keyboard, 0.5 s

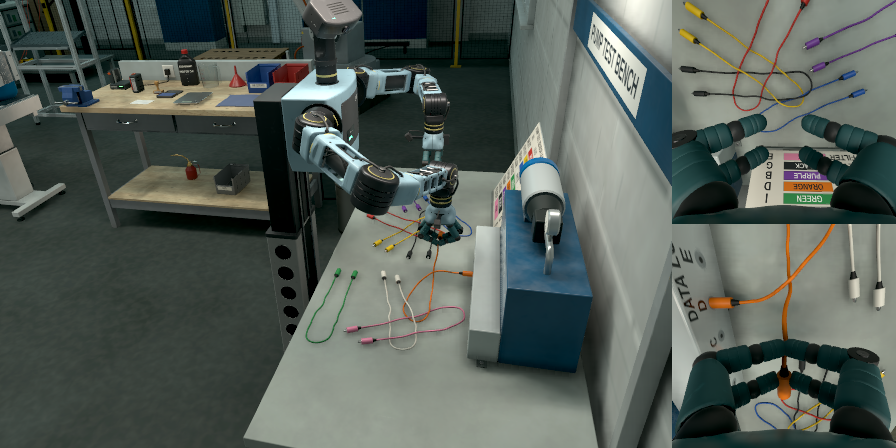R 245 816 1264, 0 100 -1, -96 1 27, 0, tips 19 -5 107, 19 6 108, -19 12 107, -19 -12 107. L 272 722 1573, 0 100 0, 25 0 97, 29, tips 19 23 109, 19 -23 110, -19 -23 110, -19 23 110. Base. Camera 917, -3 50 87, 100 6 0

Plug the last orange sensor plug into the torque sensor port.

R> a17 r19 s20 e10
